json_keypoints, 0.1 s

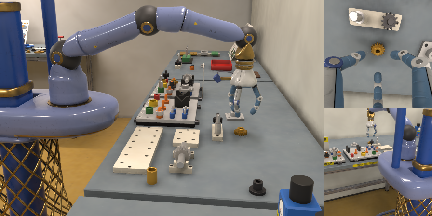R 688 3 72, 0 0 -100, 39 92 0, 59, tips 0 -37 146, 32 19 147, -32 18 147. Base. Camera 578 -1182 446, -14 94 -30, 99 14 -1
{"arm": {"points": [688.1, 3.5, 192.3, 673.0, -32.8, 72.3, 703.6, 39.6, 72.3], "thumb": [0.0, -37.4, 146.5], "index": [32.3, 18.7, 146.8], "middle": [-32.4, 18.5, 147.1]}, "base": [0.0, 0.0, 0.000]}

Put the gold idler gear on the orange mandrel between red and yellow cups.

{"arm": {"points": [688.6, 2.7, 176.6, 672.8, -33.3, 56.6, 705.4, 38.4, 56.6], "thumb": [0.0, -37.2, 146.5], "index": [32.5, 18.4, 146.7], "middle": [-32.5, 18.5, 147.0]}, "base": [0.0, 0.1, 0.000]}
